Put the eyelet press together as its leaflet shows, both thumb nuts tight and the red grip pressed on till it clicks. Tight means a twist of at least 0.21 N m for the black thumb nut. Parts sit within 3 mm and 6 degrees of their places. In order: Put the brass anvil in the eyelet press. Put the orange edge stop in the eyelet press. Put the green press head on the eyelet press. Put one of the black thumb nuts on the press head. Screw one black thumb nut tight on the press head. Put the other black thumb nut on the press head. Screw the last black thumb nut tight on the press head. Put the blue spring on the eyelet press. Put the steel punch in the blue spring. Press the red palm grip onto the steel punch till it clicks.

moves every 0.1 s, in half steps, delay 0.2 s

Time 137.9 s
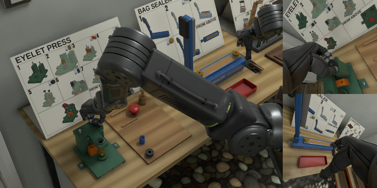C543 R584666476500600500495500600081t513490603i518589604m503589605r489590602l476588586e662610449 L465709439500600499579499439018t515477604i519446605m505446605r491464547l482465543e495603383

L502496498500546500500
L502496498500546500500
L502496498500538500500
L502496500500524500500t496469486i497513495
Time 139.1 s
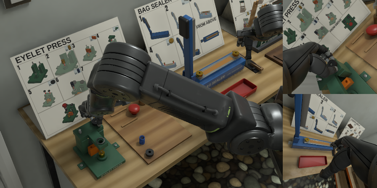C543 R584666476500600500495500600081t513490603i518589604m503589605r489590602l476588586e661610449 L465709439500600500548500413017t515477604i520448605m505446605r491464547l482465543e492606375

L502496498500540500500
hold
Lt492469485
L504496497500506500500
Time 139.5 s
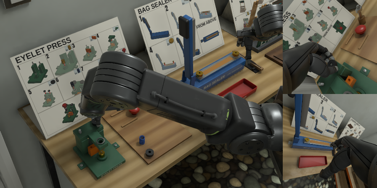C543 R584666476500600500495500600081t513490603i518589604m503589605r489590602l476588586e661610449 L466709439500600500525499403016t516477604i520448605m505447605r491464547l482465543e491608372

hold
Lt490469485
hold
hold
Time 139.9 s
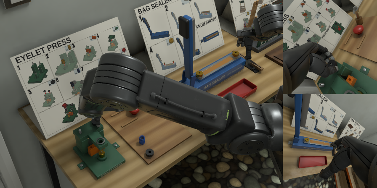C543 R584666476500600500495500600081t513490603i518589604m503589605r489590602l476588586e661610449 L466709439500600499523499403016t517477604i520447605m505447605r491464547l482465543e491609372

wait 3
Lt495484495i499507498m500508497
Lt501500500i500501500m500501500
Lt500501500i500499500m500499500
L504496497t499501500i500498500m500498500
Lt498502500i500498500m500498500
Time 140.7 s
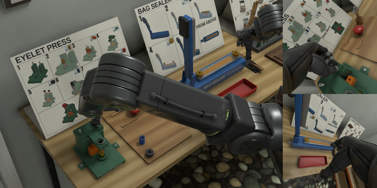C543 R584666476500600500495500600081t513490603i518589604m503589605r489590602l476588586e661610449 L466709439500600500523500403018t517477604i520447605m504446606r491464547l482465543e491609372

Lt498502500i500498500m500498500
Lt497508500i500492500m500491499r500501503l500501503
Lt497508500i500491500m501489499
Lm501492499r500502506l501502505
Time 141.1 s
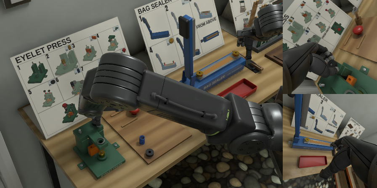C543 R584666476500600500495500600081t513490603i518589604m503589605r489590602l476588586e661610449 L466708439500600499522499402023t517480604i520444605m504443606r491464547l482465543e491609372

Lt498503500i500496500m501497500r500500503l500500503
Lr500500503
Lt499500500r500500502l500500501
L504490497l500500501
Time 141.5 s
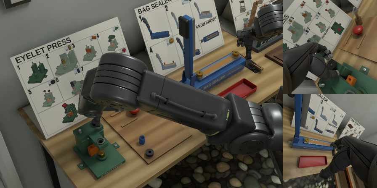C543 R584666476500600500495500600081t513490603i518589604m503589605r489590602l476588586e661610449 L466708439500600499522499402039t514487604i520435605m505434605r492466552l482467547e491609372

L504476497r500500502
L511464496502502500500r500500501l500500501
L527458491502508500500r500501501l501501502
L548462485500514500500r500501501
